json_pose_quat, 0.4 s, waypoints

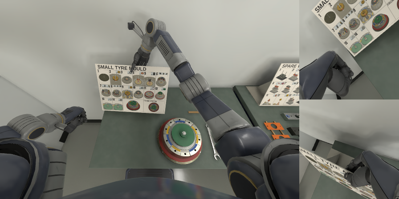R 580 103 304, -58 50 -65, 78 8 -63, 0, tips 15 39 124, 21 51 125, 4 52 125, -12 50 122, -28 49 108. L 327 349 174, 0 -1 -100, -99 17 0, 0, tips 21 -44 81, 17 -46 124, 6 -44 74, -10 -40 66, -22 -39 60. Base. Head 0 56. Camera 105 3 705, 56 0 -83, 0 -100 0
{"right": {"position": [0.580, 0.103, 0.304], "rotation": [0.415, -0.676, -0.607, 0.054], "gripper": 0.000, "thumb": [0.015, 0.039, 0.124], "index": [0.021, 0.051, 0.125], "middle": [0.004, 0.052, 0.125], "ring": [-0.012, 0.050, 0.122], "little": [-0.028, 0.049, 0.108]}, "left": {"position": [0.327, 0.349, 0.174], "rotation": [0.001, 0.645, -0.764, 0.002], "gripper": 0.000, "thumb": [0.021, -0.044, 0.081], "index": [0.017, -0.046, 0.124], "middle": [0.006, -0.044, 0.074], "ring": [-0.010, -0.040, 0.066], "little": [-0.022, -0.039, 0.060]}, "base": [0.000, 0.000, 0.000], "head": [0.002, 0.972]}

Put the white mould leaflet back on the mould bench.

{"right": {"position": [0.584, 0.107, 0.263], "rotation": [0.412, -0.679, -0.606, 0.051], "thumb": [0.019, 0.080, 0.098], "index": [0.018, 0.023, 0.109], "middle": [0.004, 0.044, 0.122], "ring": [-0.011, 0.044, 0.118]}, "left": {"position": [0.327, 0.348, 0.174], "index": [0.017, -0.047, 0.124], "middle": [0.006, -0.043, 0.075], "ring": [-0.010, -0.040, 0.067]}}
